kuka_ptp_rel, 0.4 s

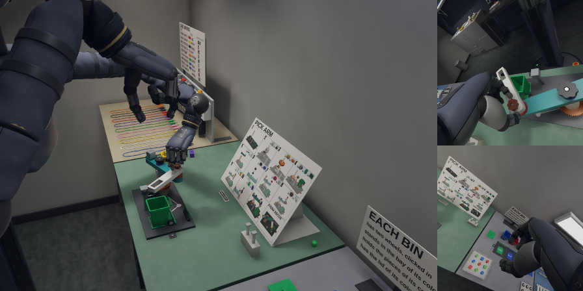R joints 94 69 -44 119 92 -104 37, 420 -299 557, 0 0 -100, 98 19 0, 23, tips 14 21 124, 15 74 125, 6 43 74, -10 40 66, -21 39 59. L joints 82 35 -101 82 124 -76 -99, 474 133 189, -1 0 -100, 72 70 -1, 19, tips 15 -23 124, 15 -71 125, 6 -44 74, -10 -40 66, -21 -39 59. Torso joints 818. Base. Camera 426 -872 788, 17 87 -47, 98 -18 1

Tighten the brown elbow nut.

R: PTP_REL {A1 0.25, A2 -0.29, A3 -0.01, A4 0.19, A5 0.02, A6 -0.27, A7 0.41}
R: GRIP(23.2)
L: PTP_REL {A1 0.02, A2 0.29, A3 -0.01, A4 0.26, A5 0.01, A6 0.06, A7 -0.10}
L: GRIP(19.6)
